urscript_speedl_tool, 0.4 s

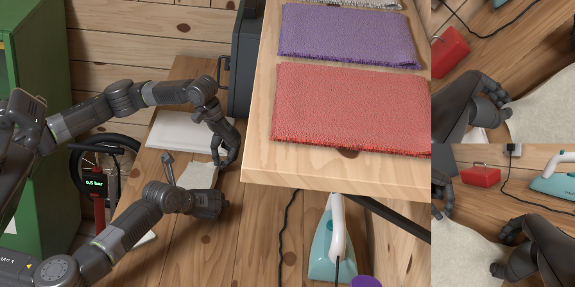R 30 1085 1347, 4 78 63, 99 -10 6, 44, tips 15 18 125, 24 76 125, 6 76 125, -10 40 66, -21 39 60. L 67 1072 1527, -18 98 -1, -96 -18 23, 0, tips 16 -39 124, 24 -56 126, 7 -53 125, -10 -42 58, -22 -41 53. Camera 1103, 3 55 83, 100 -5 0

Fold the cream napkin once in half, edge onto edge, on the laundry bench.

speedl(in_tool([0.003, 0.001, -0.002, 0.00, 0.00, 0.00]), a=5) # right
rq_move(132) # right
set_thumb([0.000, -0.002, -0.003]) # right
set_index([0.000, 0.000, 0.000]) # right
set_middle([0.000, 0.000, 0.000]) # right
set_ring([0.000, 0.000, 0.000]) # right
set_little([0.000, 0.000, 0.000]) # right
speedl(in_tool([0.000, 0.003, -0.013, 0.00, 0.00, 0.00]), a=5) # left
rq_move(138) # left
set_thumb([-0.001, 0.031, 0.000]) # left
set_index([-0.003, -0.020, -0.004]) # left
set_middle([-0.002, -0.031, 0.000]) # left
set_ring([0.001, 0.003, 0.014]) # left
set_little([0.000, 0.002, 0.007]) # left
